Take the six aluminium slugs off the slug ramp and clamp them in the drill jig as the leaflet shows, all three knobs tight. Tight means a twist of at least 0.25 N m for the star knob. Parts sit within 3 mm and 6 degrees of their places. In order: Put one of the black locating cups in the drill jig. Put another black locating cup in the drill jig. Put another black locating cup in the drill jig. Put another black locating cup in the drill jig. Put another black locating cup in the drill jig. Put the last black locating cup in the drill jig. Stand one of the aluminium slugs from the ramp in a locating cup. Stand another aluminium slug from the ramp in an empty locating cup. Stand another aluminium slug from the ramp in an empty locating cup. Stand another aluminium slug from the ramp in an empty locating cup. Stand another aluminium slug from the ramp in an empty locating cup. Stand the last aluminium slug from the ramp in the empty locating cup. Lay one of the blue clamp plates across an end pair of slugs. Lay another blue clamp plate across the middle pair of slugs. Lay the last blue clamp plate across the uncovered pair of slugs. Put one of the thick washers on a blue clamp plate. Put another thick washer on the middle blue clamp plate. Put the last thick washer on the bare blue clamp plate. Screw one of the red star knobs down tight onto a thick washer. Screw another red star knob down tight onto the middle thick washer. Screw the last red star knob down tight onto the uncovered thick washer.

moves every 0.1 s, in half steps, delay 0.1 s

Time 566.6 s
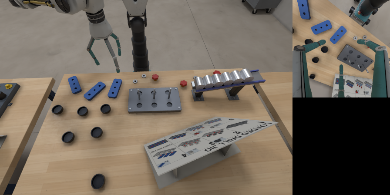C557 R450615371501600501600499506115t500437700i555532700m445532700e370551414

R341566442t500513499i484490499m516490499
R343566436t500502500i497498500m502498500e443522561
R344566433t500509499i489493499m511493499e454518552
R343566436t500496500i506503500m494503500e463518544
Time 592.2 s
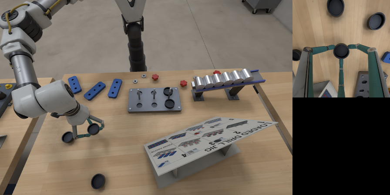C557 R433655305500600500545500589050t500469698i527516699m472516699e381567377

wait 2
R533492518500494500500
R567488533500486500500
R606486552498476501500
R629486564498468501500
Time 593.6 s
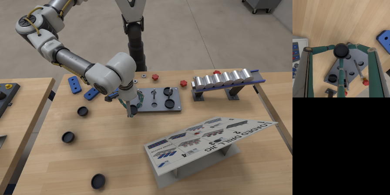C557 R484650331500600500490500600050t500469698i527516699m472516699e404568367

R632490564502462499500
R615498556500470500500
R588512544500480500500
R563524533499486498500
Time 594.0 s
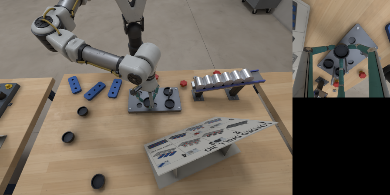C557 R503650340500600500472500596050t500469698i527516699m472516699e418568364

R538534522
R519538512
R507528508
hold
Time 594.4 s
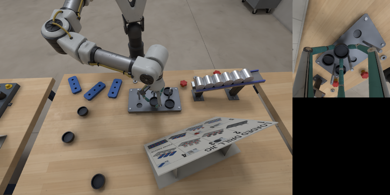C557 R508656343500600500469500595050t500469698i527516699m472516699e422571365

hold
hold
hold
R502506503
R500514504t500512498i479490494m521490494
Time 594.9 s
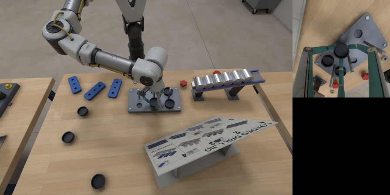C557 R508657343501600500469500595050t500469698i527516699m472516699e422572365

R500520504
R500518504
R503516505
R503516505i480490494m520490494
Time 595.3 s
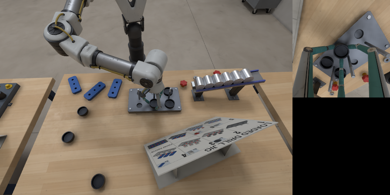C557 R508660343501600500469500595050t500469699i527516699m472517699e422574365

R503514505i481490495m519490495
R502512503t500511498i481491495
R504506502i482491495m518491495
hold
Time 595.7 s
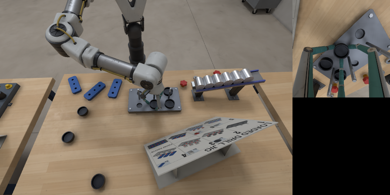C557 R508662343501600500469500595051t500469699i527516699m472517699e422575365

hold
R502502503
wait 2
Rt500508499i486493497m513493497
R502502503499502503500t500503499i495498499m505498499
R502500503t500499500i501500500m499500500
R502496503500500500500t500499500i501501500m499501500
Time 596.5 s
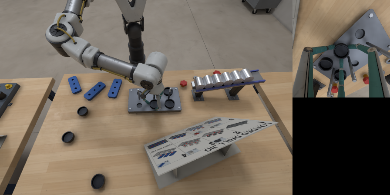C557 R508662343500600500470500595052t500468699i528517699m472517699e423575365

R499472503500498500500t500498500i501501500m499501500
R498440504t500498500i501501500m498501500
R499398503t500495500i504503500m495503500
R499370503t500489500i509505500m491505500
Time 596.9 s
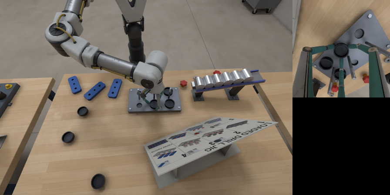C557 R508658343500600500469500595057t500465699i530518699m470518699e422572365

R492350498t500485500i513507500m487507500
R473350497t500484500i515508500m485508500
R432372495t500489500i511506500
R391408496
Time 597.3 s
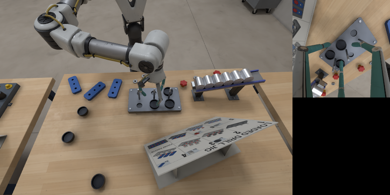C557 R506636343501600499469501595094t500446699i546527699m454527699e417561364

R356456495
R337496495
R329524495
R327536496
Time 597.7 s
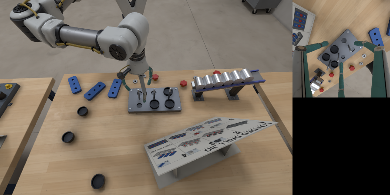C557 R484629341501600499469501595101t500443699i549529699m451529699e396559369

R330538494e364508569
R333540495e373506576
R337544495e380506581
R338546497e388506586
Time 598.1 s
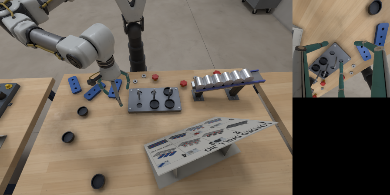C557 R457635339501600500469500595101t500443699i549529699m451529699e375560380

R338546499e396504588
R339540498e404502590
R343542496e416496586
R350544492e431498577
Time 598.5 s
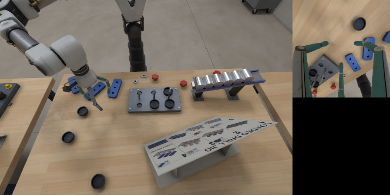C557 R435642338501600500469500595101t500443699i549529699m451529699e363561390

R369550493
R390554494
R425554497
R453552499
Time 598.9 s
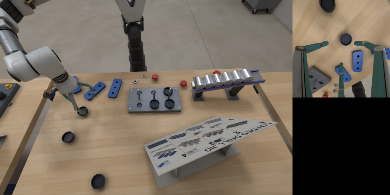C557 R411651336501600500469500595101t500443699i549529699m451529699e352561402

R478538501
hold
hold
hold
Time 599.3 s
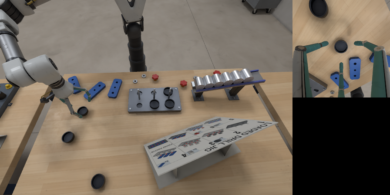C557 R407657336500600500469500595101t500443699i549529699m451529699e351562403

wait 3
R504496502
hold
hold
R502518496t500506500i495497500m505497500
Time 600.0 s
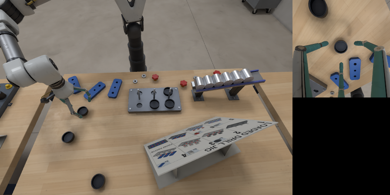C557 R407657336500600500469500595101t500443699i549529699m451529699e352562402

R502538492t500512500i490494500m510494500
R502550492t500513500i489494500m511494500
R503546494t500512500i490494500m510494500
R502532499t500512500i490494500m510494500
